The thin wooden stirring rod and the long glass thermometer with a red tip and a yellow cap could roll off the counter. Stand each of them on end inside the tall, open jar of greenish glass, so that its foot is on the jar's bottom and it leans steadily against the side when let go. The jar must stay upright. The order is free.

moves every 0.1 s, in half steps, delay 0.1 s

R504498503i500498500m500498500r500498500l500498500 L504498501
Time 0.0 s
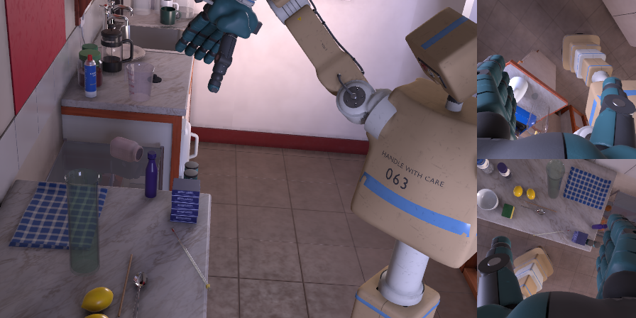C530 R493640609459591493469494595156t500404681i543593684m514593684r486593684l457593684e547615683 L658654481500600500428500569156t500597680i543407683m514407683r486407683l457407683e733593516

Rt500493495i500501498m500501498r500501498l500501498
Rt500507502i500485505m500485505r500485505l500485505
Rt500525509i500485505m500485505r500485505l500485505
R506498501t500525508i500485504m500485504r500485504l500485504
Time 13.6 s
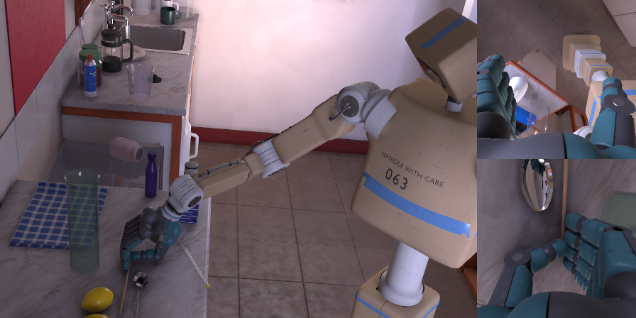C530 R455786600451587499413451498000t500505670i543524685m514524685r486524685l457524685e547728658 L658654481500600500428500570156t500597680i543407683m514407683r486407683l457407683e733593516

R502472500
R502468502
R502464502
R502464500
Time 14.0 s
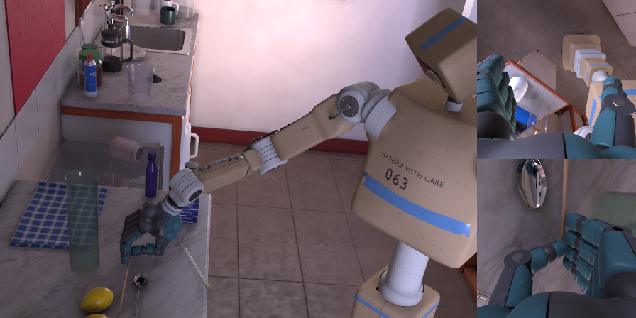C530 R455781600451587499413451498000t500505670i543524685m514524685r486524685l457524685e546726660 L658654481500600500428500570156t500597680i543407683m514407683r486407683l457407683e733593516

R502464500
R502476500
R502488500
hold
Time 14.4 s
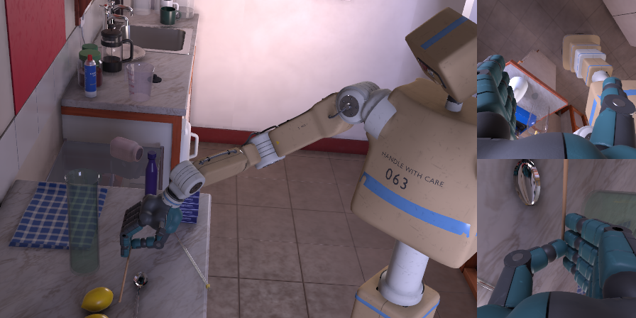C530 R455775600451587499413451498000t500505670i543524685m514524685r486524685l457524685e543723662 L658654481500600500428500570156t500597680i543407683m514407683r486407683l457407683e733593516

hold
hold
hold
hold
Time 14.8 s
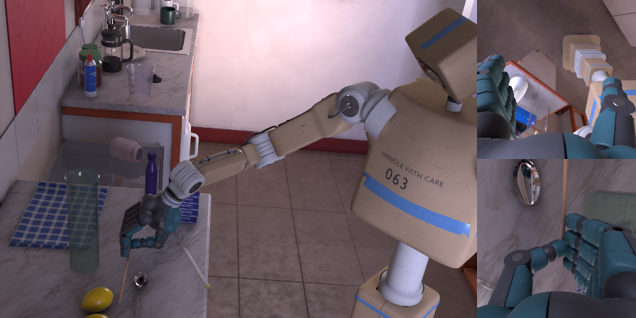C530 R455775600451587499413451498000t500505670i543524685m514524685r486524685l457524685e543723662 L658654481500600500428500570156t500597680i543407683m514407683r486407683l457407683e733593516

R502498498
R500498498
hold
hold
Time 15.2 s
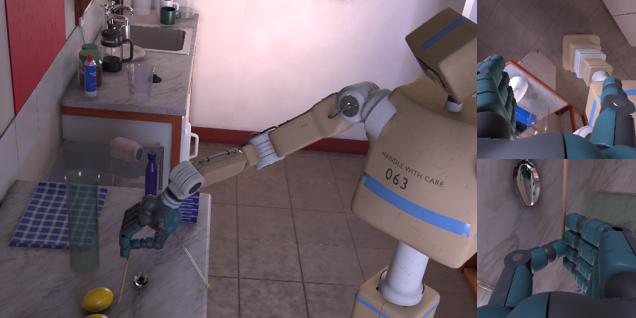C530 R455776600451587499413451498000t500505670i543524685m514524685r486524685l457524685e543723661 L658654481500600500428500570156t500597680i543407683m514407683r486407683l457407683e733593516

hold
R504462503505492505500
R502426502510486510500
R499402504515484515500
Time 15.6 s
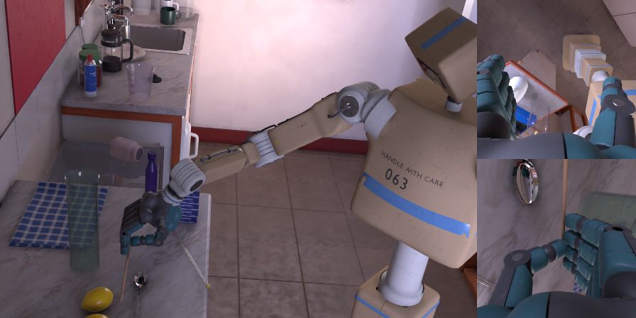C530 R455771600449586499414449493000t500504670i543524685m514524685r486524685l457524685e543722662 L658654481500600500428500570156t500597680i543407683m514407683r486407683l457407683e733593516

R494396507517484518500
R492392509519484518500
R490392508519486518500
R489390506518486520500
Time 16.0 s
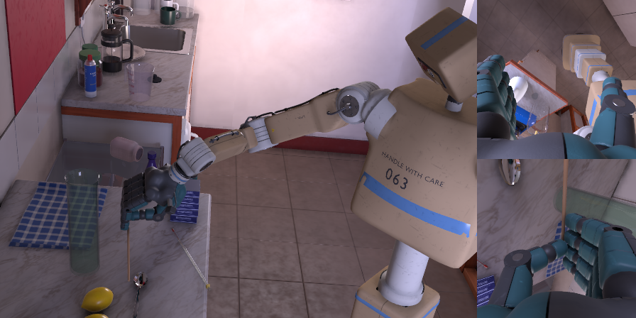C530 R453749601438579502423440477000t500504670i543524685m514524685r486524685l457524685e538714668 L658654481500600500428500570156t500597680i543407683m514407683r486407683l457407683e733593516

R489390506518486522500
R489392506520488523500
R489394506520488521500
R483392503520488521500
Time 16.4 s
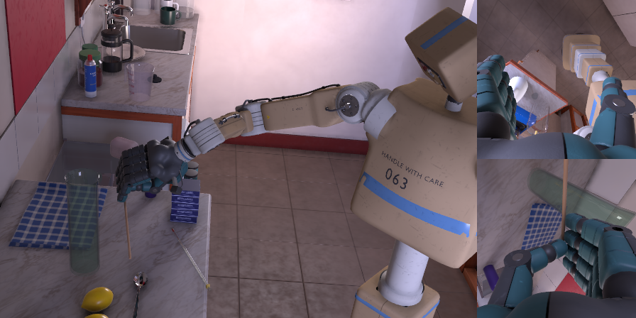C530 R449723603425566506438433459000t500504670i543524685m514524685r486524685l457524685e531700672 L658654481500600500428500570156t500597680i543407683m514407683r486407683l457407683e733593516

R479392502520490523500
R477392503519490524500
R476392505519490524500
R478394508519492524500
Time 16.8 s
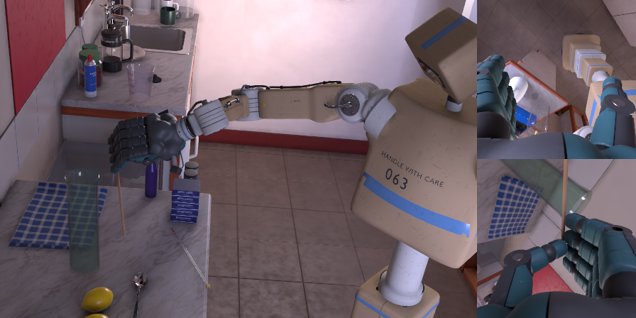C530 R444703603416553508452431446000t500504670i543524685m514524685r486524685l457524685e527692672 L658654481500600500428500570156t500597680i543407683m514407683r486407683l457407683e733593516

R480396506519492524500
R478398508521492525500
R476398509523492525500
R477402512526492524500
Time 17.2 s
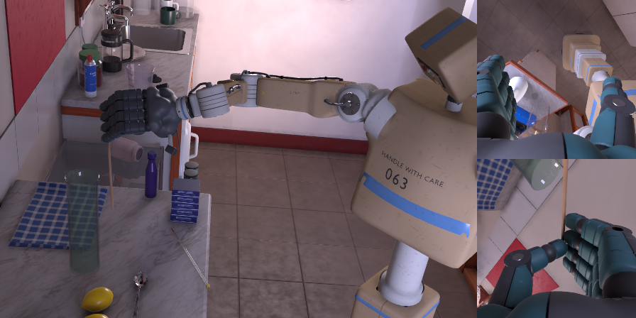C530 R437679605406534509469434431000t500504670i543524685m514524685r486524685l457524685e524678674 L658654481500600500428500570156t500597680i543407683m514407683r486407683l457407683e733593516

R477408512528492524500
R476422515530494525500
R474438519530494521500
R470458524531496519500
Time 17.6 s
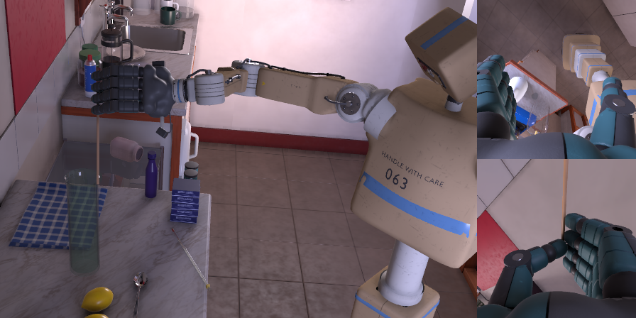C530 R432663607402518510481445418000t500504670i543524685m514524685r486524685l457524685e524672675 L658654481500600500428500570156t500597680i543407683m514407683r486407683l457407683e733593516

R470474526531496517500
R477490524528498512500
R483496521523500509500
R494500511513500505500
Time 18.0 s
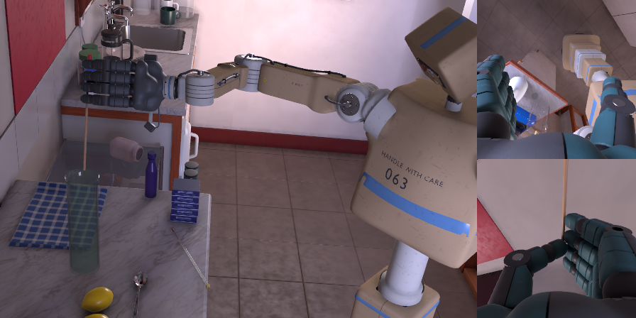C530 R424659612401505511488464407000t500504670i543524685m514524685r486524685l457524685e526670678 L658654481500600500428500570156t500597680i543407683m514407683r486407683l457407683e733593516

hold
hold
hold
hold
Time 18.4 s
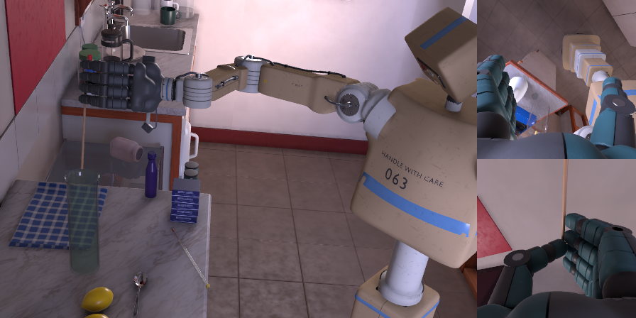C530 R424659612401504511489466407000t500504670i543524685m514524685r486524685l457524685e526670679 L658654480500600500428500570156t500597680i543407683m514407683r486407683l457407683e733593515

hold
R505496505
hold
R505494503
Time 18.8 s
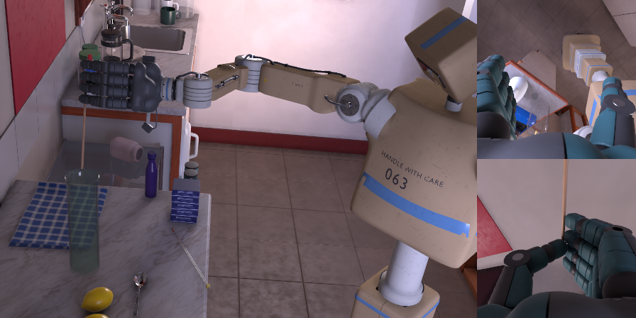C530 R424659613401504511488466407000t500504670i543524685m514524685r486524685l457524685e526670679 L658654481500600500428500570156t500597680i543407683m514407683r486407683l457407683e733593516

hold
hold
hold
R496514491502498500500
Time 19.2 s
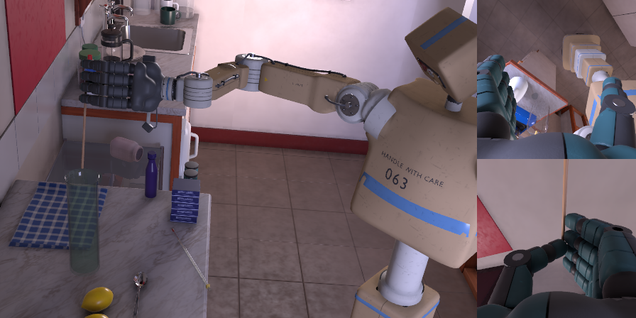C530 R424659613401504511488466407000t500504670i543524685m514524685r486524685l457524685e526669679 L658654481500600500428500570156t500597680i543407683m514407683r486407683l457407683e733593516

R488532479506496499500
R484548470509496496500
R484556468509494494500
R489564467509492494500
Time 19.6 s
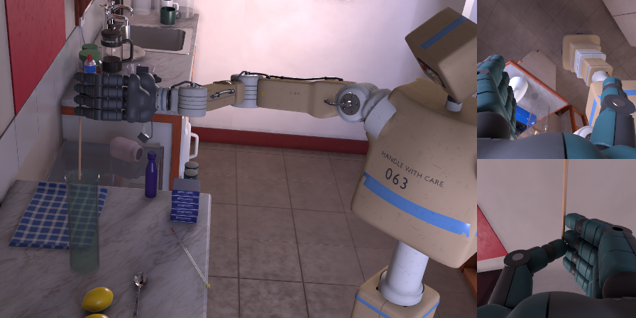C530 R421668608401507509490471405000t500504670i543524685m514524685r486524685l457524685e525682674 L658654481500600500428500570156t500597680i543407683m514407683r486407683l457407683e733593516

R492570472510490492500
R495574474510490492500
R498578479509492494500
R501576484507492495500
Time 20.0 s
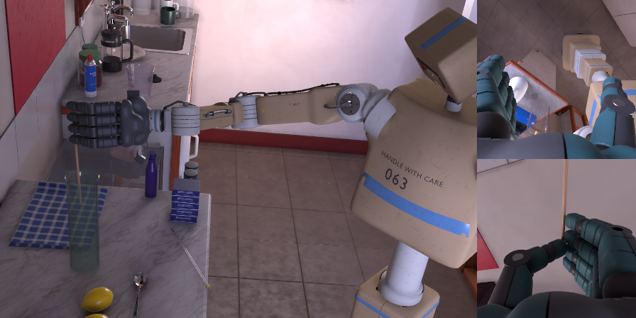C530 R418684602401512503495479402000t500504670i543524685m514524685r486524685l457524685e526696668 L658654481500600500428500570156t500597680i543407683m514407683r486407683l457407683e734593515

R504570491505492497500
R506558493503494496500
R505548495502496498500
R505534497500496500500
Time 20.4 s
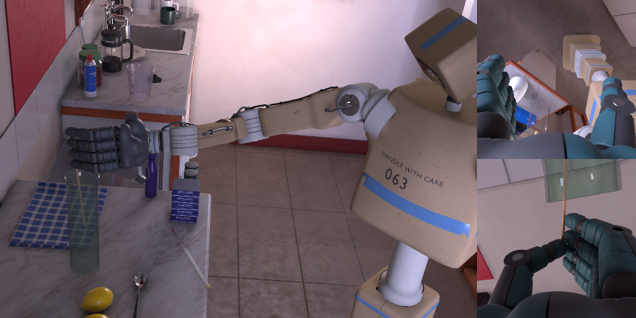C530 R418701599401514499499483402000t500504670i543524685m514524685r486524685l457524685e532708665 L658654481500600500428500569156t500597680i543407683m514407683r486407683l457407683e733593516

R506522499
R506510501500498498500
hold
hold
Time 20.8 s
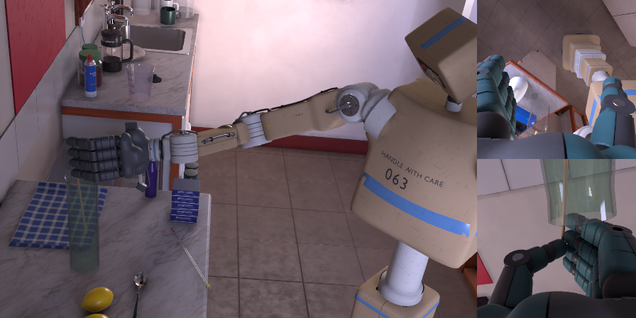C530 R418704599401515497500483401000t500504670i543524685m514524685r486524685l457524685e533710665 L658654481500600500428500570156t500597680i543407683m514407683r486407683l457407683e733593516

hold
hold
R502494498
hold
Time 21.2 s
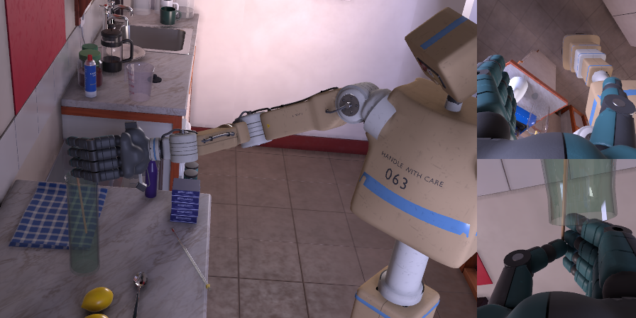C530 R418704599401515497500483401000t500504670i543524685m514524685r486524685l457524685e533709666 L658654481500600500428500570156t500597680i543407683m514407683r486407683l457407683e733593516

R502494498
hold
hold
hold
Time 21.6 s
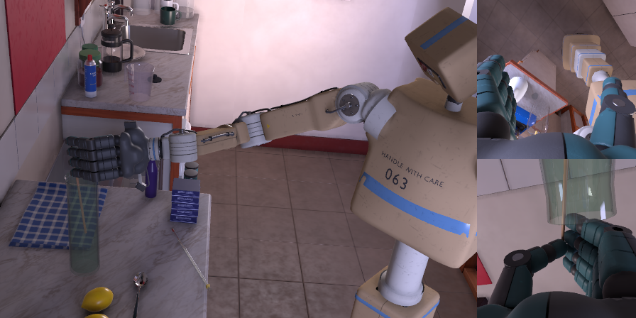C530 R418704599401515497500483401000t500504670i543524685m514524685r486524685l457524685e533709665 L658654481500600500428500570156t500597680i543407683m514407683r486407683l457407683e733593516

Rt500507495i500503500m500503500r500503500l500503500
Ri500502499m500502499r500502499l500502499
Ri500502499m500502499r500502499l500502499
Rt500507495i500502500m500502500r500502500l500502500
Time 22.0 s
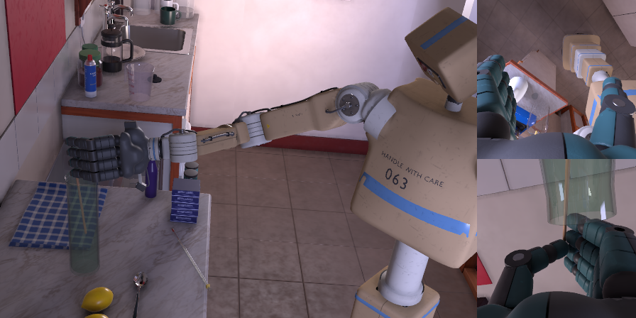C530 R418704599401515497500483401000t500507668i543527685m514527685r486527685l457527685e533709665 L658654481500600500428500570156t500597680i543407683m514407683r486407683l457407683e733593516

Rt500507495i500503500m500503500r500503500l500503500
Ri500504500m500504500r500504500l500504500
Rt500502498
Rt500498502
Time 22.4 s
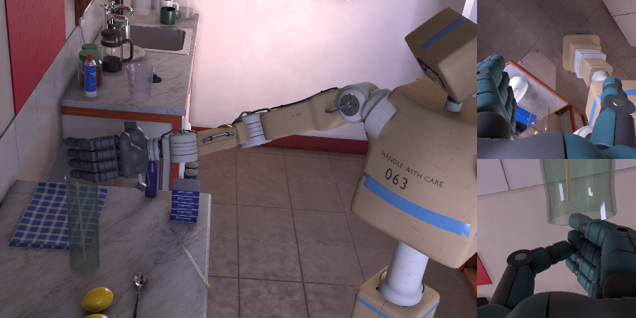C530 R418704599401515497500483401000t500513664i543531685m514531685r486531685l457531685e533709665 L658654481500600500428500570156t500597680i543407683m514407683r486407683l457407683e733593516

Ri500502499m500502499r500502499l500502499
Rt500497502i500502499m500502499r500502499l500502499
Ri500502499m500502499r500502499l500502499
Rt500498501i500503500m500503500r500503500l500503500
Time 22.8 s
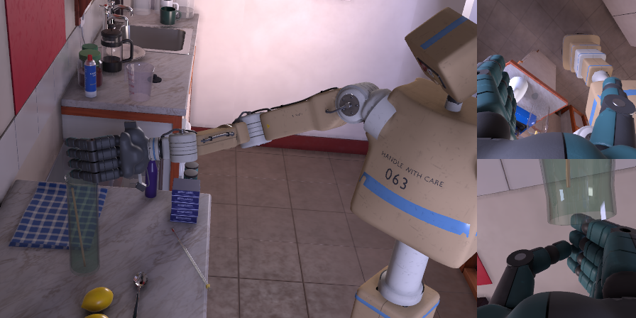C530 R418704599401515497500483401000t500511666i543533684m514533684r486533684l457533684e533709665 L658654481500600500428500570156t500597680i543407683m514407683r486407683l457407683e733593516

Ri500504500m500504500r500504500l500504500
Ri500504500m500504500r500504500l500504500
Ri500504500m500504500r500504500l500504500
Ri500504500m500504500r500504500l500504500
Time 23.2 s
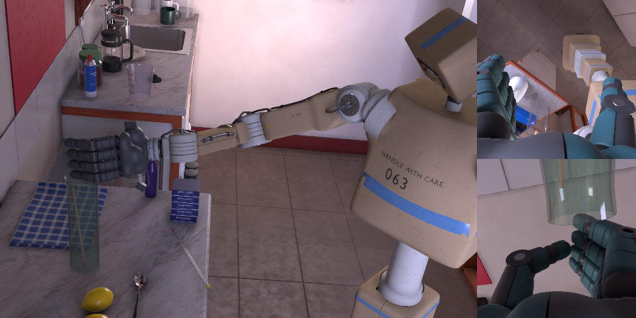C530 R418704599401515497500483401002t500510666i543537684m514537684r486537684l457537684e533709665 L658654481500600500428500570156t500597680i543407683m514407683r486407683l457407683e733593516

R513488495496500499500i500506500m500506500r500506500l500506500
R539470482488500498500
R564460468481500494500i500504500m500504500r500504500l500504500
R586470459474500488500
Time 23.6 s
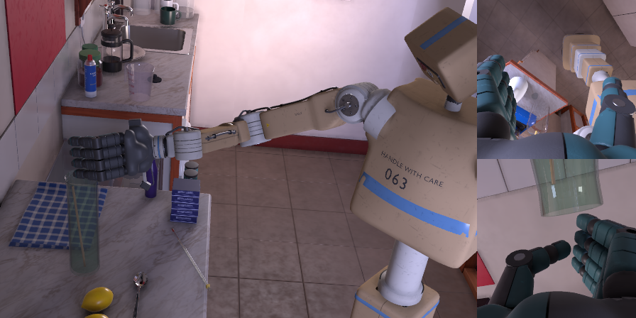C530 R425700595402517496500475403008t500510666i543543684m514543684r486543684l457543684e533708666 L658654481501600500428500570156t500597680i543407683m514407683r486407683l457407683e733593516

R596494461470502486500
R596528471469502481500
R590558482472504478500
R581572492477506475500
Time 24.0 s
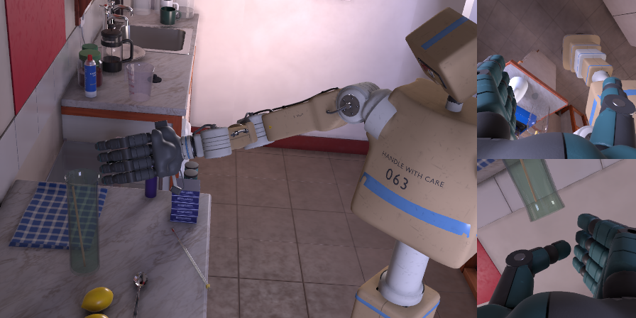C530 R442703589404527492496457410009t500510666i543544684m514544684r486544684l457544684e535711666 L658654480500600500428500570156t500597680i543407683m514407683r486407683l457407683e733593516

R577578496477506475500
R576582498477506475500
R578582500479506473500
R577578502479508471500
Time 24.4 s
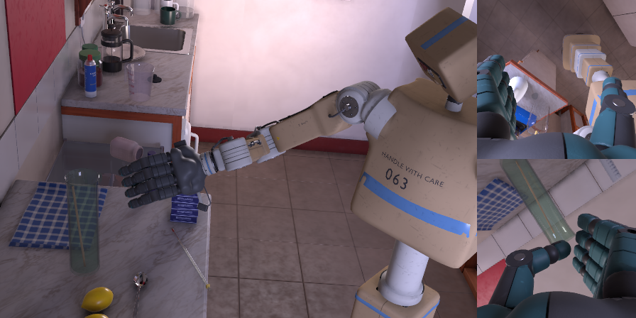C530 R459721588410542490483444419009t500510666i543544684m514544684r486544684l457544684e544721667 L658654481500600500428500570156t500597680i543407683m514407683r486407683l457407683e733593516

R575576501479508471500
R575578501481508472500
R575580503481510472500
R575582501482510470500
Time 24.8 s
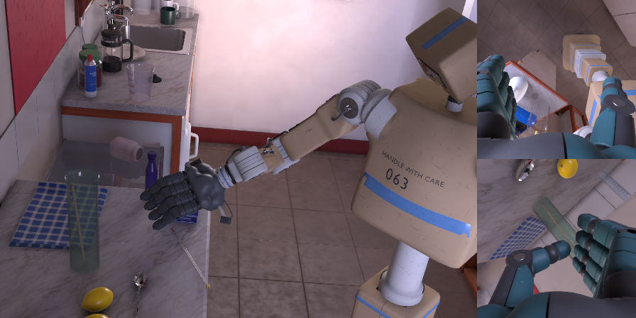C530 R475738588419558488466438429009t500509666i543544684m514544684r486544684l457544684e555730667 L658654480500600500428500570156t500597680i543407683m514407683r486407683l457407683e733593516

R575580501482510470500
R575576503481510472500
R575574503481510472500
R579574504482510470500
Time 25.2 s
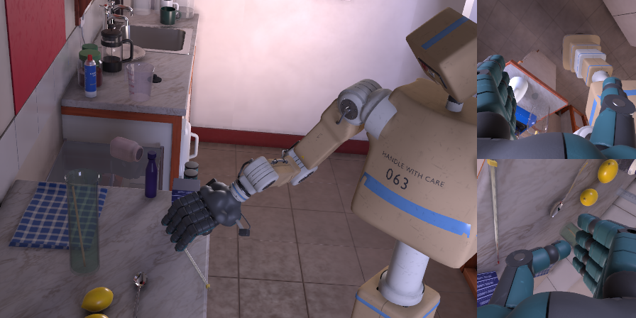C530 R493758588434573484446439442009t500509666i543544684m514544684r486544684l457544684e574739667 L658654480500600500428500570156t500597680i543407683m514407683r486407683l457407683e733593516

R581572505482512470500
R581570505482512470500
R574564505483512472500
R562552505487510475500
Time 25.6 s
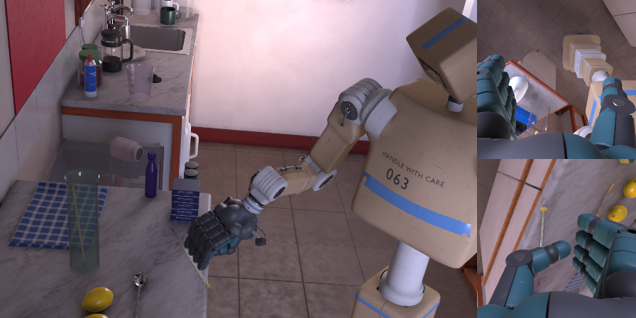C530 R508772589447582480431444454009t500509666i543544684m514544684r486544684l457544684e586741667 L658654480500600500428500570156t500597680i543407683m514407683r486407683l457407683e733593516

R548538504490506481500
R524518503494504491500
hold
hold
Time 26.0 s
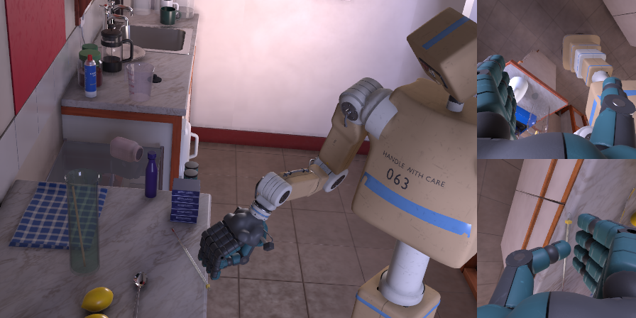C530 R517779589455586477423450461009t500509666i543544684m514544684r486544684l457544684e594742668 L659654480500600500428500570156t500597680i543407683m514407683r486407683l457407683e733593516

hold
hold
hold
R499500504
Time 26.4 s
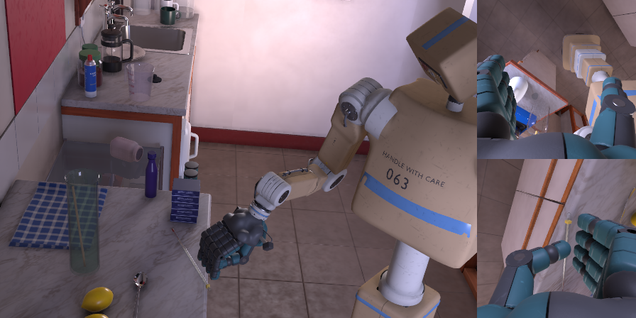C530 R516779589455586477423450461009t500509666i543544684m514544684r486544684l457544684e594742669 L658654480500600500428500569156t500597680i543407683m514407683r486407683l457407683e733593516

hold
hold
hold
R486508489
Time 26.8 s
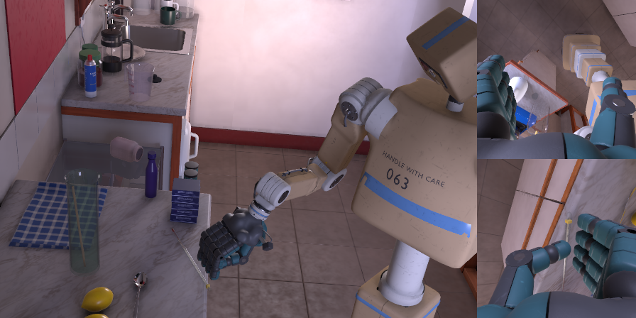C530 R516780589455586477423450461009t500509666i543544684m514544684r486544684l457544684e594742669 L658654480500600500428500570156t500597680i543407683m514407683r486407683l457407683e733593516

R474520478
R476530479
R484534487
R493530496
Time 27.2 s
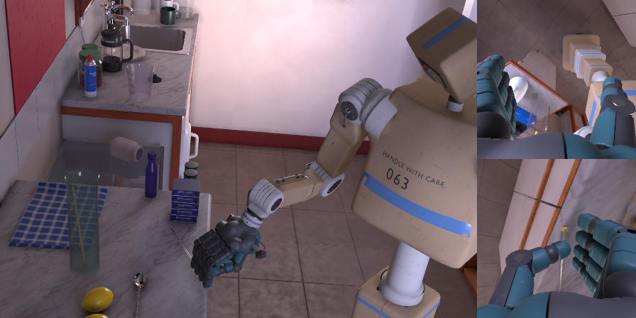C530 R512785585456587477423450461009t500509666i543544684m514544684r486544684l457544684e592744664 L658654480500600500428500570156t500597680i543407683m514407683r486407683l457407683e733593516

R498520500
R502510502
hold
R500498502
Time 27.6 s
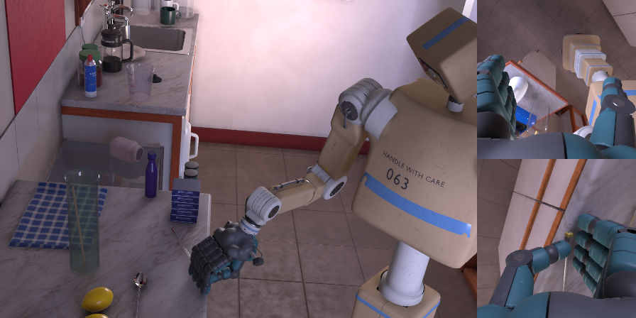C530 R511789585455586477423450461009t500509666i543544684m514544684r486544684l457544684e594745662 L659654480500600500428500570156t500597680i543407683m514407683r486407683l457407683e733593516

hold
hold
hold
R500500502
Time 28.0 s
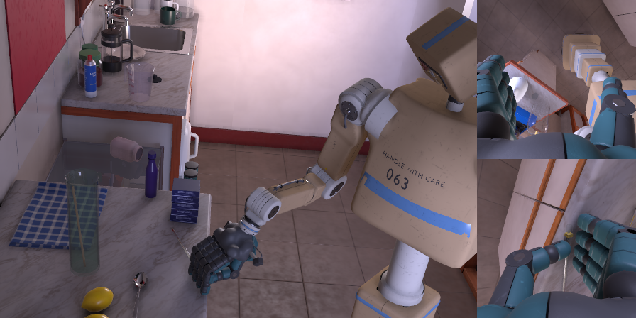C530 R511789585455586477423450461009t500509666i543544684m514544684r486544684l457544684e593745662 L658654480500600500428500569156t500597680i543407683m514407683r486407683l457407683e733593516

R500504502
R500504500
hold
Rt500499502
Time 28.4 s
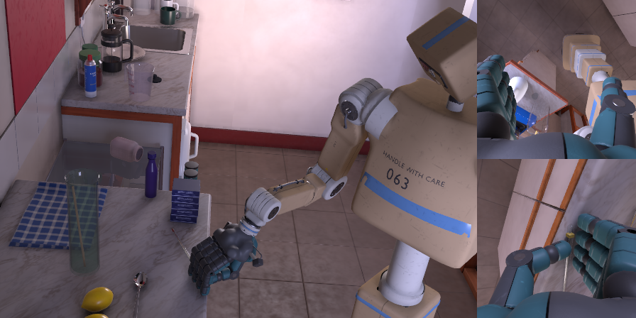C530 R511790585455586477423450461008t500510666i543544684m514544684r486544684l457544684e594745661 L659654480500600500428500570156t500597680i543407683m514407683r486407683l457407683e733593516

Rt500498502
R500500502t500497503i500490500m500490500r500490500l500490500
Rt500496504
Ri500490500m500490500r500490500l500490500
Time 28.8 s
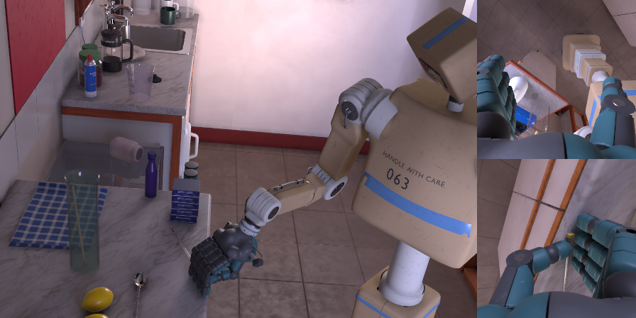C530 R511790585455586477423450461004t500510666i543540684m514540684r486540684l457540684e594745661 L659654480500600500428500570156t500597680i543407683m514407683r486407683l457407683e733593516

Rt500495504i500490500m500490500r500490500l500490500
Ri500490499m500490499r500490499l500490499
Rt500496502i500489499m500489499r500489499l500489499
Rt500498501i500488498m500488498r500488498l500488498
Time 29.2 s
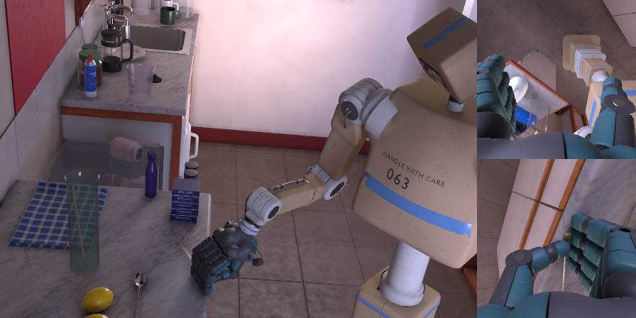C530 R510789584454586477423449461000t500508668i543533684m514533684r486533684l457533684e593745662 L659654480500600500428500570156t500597680i543407683m514407683r486407683l457407683e733592516

Rt500501499i500487497m500487497r500487497l500487497
Rt500504498
Rt500508496
Rt500511494i500491497m500491497r500491497l500491497
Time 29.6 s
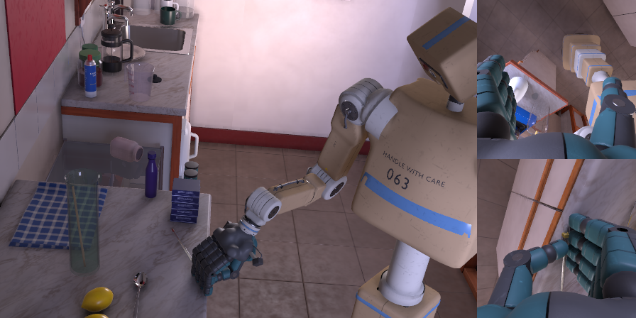C530 R510789584454586477423449461000t500506668i543530684m514530684r486530684l457530684e593745662 L659654480500600500428500569156t500597680i543407683m514407683r486407683l457407683e733593516

Rt500514493i500492497m500492497r500492497l500492497
hold
R501506504
R501500504
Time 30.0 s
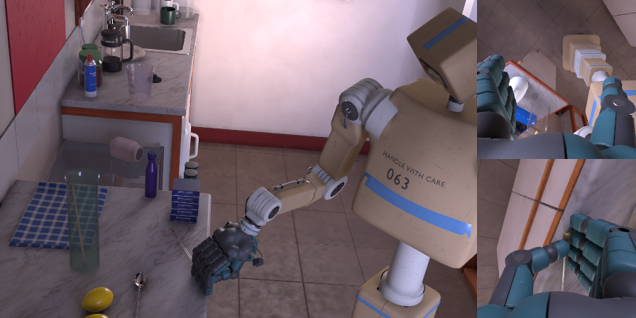C530 R511789584454586477423449461000t500508668i543532684m514532684r486532684l457532684e594745662 L659654480500600500428500570156t500597680i543407683m514407683r486407683l457407683e733593516

R500494502
R500482502
R502470502
R502460502
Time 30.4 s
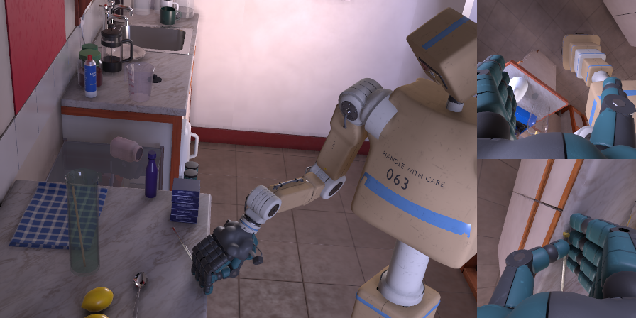C530 R510786584455586477423450461000t500508669i543531684m514531684r486531684l457531684e592744662 L658654480500600500428500569156t500597680i543407683m514407683r486407683l457407683e733593516

R499454504
R500456502
R500466502
R500480502
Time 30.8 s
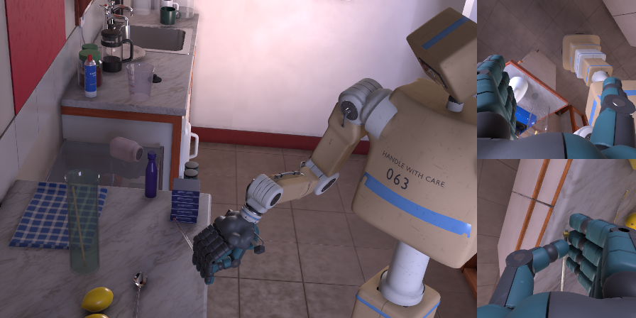C530 R511779585455586477423450461000t500507669i543531684m514531684r486531684l457531684e587743664 L658654480500600500428500570156t500597680i543407683m514407683r486407683l457407683e733593516

hold
hold
hold
R485468493493504505500
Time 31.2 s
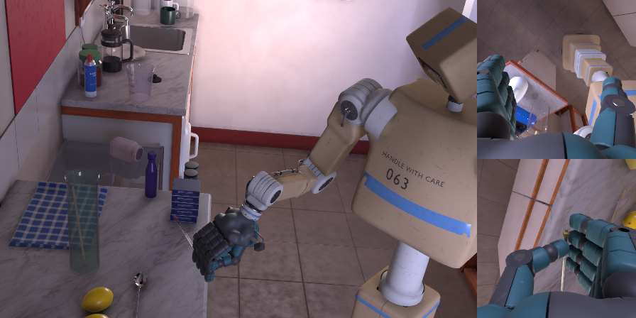C530 R510777585455586477423450461000t500507669i543531684m514531684r486531684l457531684e585742665 L658654480500600500428500569156t500597680i543407683m514407683r486407683l457407683e733593516

R467440483485506511500
R456422476479508514500
R454416476476510515500
R454410474476510517500
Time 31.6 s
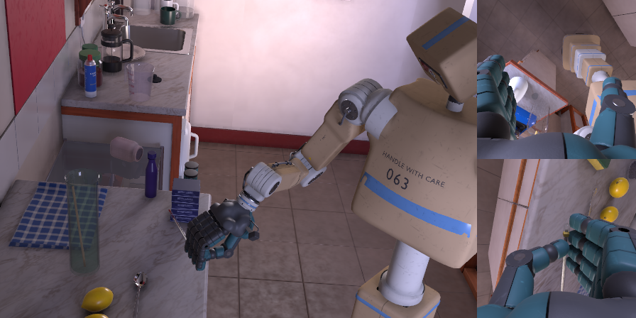C530 R503765580447580470425440472000t500507670i543531684m514531684r486531684l457531684e577739668 L658654480500600500428500570156t500597680i543407683m514407683r486407683l457407683e733593516

R456410476476510517500
R456408476476510517500
R458406477476510517500
R459404479476510515500
